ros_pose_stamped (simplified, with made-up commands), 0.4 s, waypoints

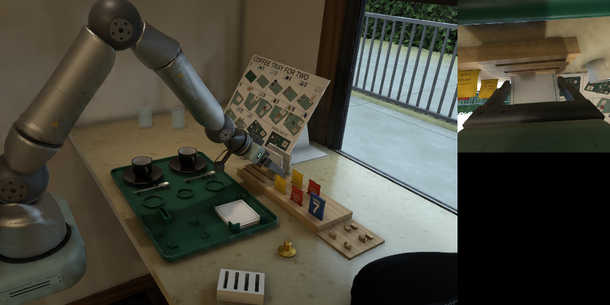R 674 -36 51, 76 2 -65, -3 100 0, 99. Base. Camera 39 -835 566, 48 77 -43, 86 -51 3
pose: {position: {x: 0.6735, y: -0.0357, z: 0.0509}, orientation: {x: -0.015, y: 0.907, z: 0.005, w: 0.421}}
gripper: {position: 0.0993}
base: {forward: 0.0000, left: 0.0000, turn_left: 0.000}

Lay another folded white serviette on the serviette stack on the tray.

pose: {position: {x: 0.6663, y: -0.0422, z: 0.1141}, orientation: {x: -0.023, y: 0.912, z: -0.002, w: 0.408}}
gripper: {position: 0.0933}
base: {forward: 0.0000, left: -0.0002, turn_left: 0.000}
